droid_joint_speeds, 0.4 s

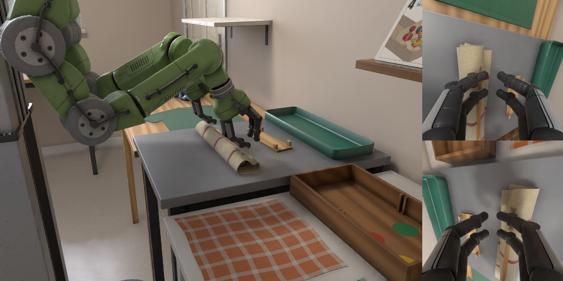R joints -14 -26 41 100 142 106 -24, 483 -116 71, 46 3 -89, -89 -6 -46, 14, tips 18 -15 147, 18 15 147, -18 15 147, -18 -15 147. L joints -19 -18 24 112 132 113 -17, 468 113 71, 46 3 -89, 88 7 46, 14, tips 18 15 147, 18 -15 147, -18 -15 147, -18 15 146. Torso joints 758. Base. Camera 106 -950 414, 29 89 -36, 95 -32 -2

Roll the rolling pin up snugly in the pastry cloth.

[-0.02, -0.07, -0.12, 0.08, 0.06, -0.22, 0.19, 0.89, 0.000, 0.000, 0.000, 0.000, 0.000, 0.000, 0.000, 0.000, 0.000, 0.000, 0.000, 0.000, -0.01, -0.03, -0.10, 0.01, 0.13, -0.24, 0.07, 0.89, 0.000, 0.000, 0.000, 0.000, 0.000, 0.000, 0.000, 0.000, 0.000, 0.000, 0.000, 0.000, 0.000, 0.000, 0.000, 0.000]
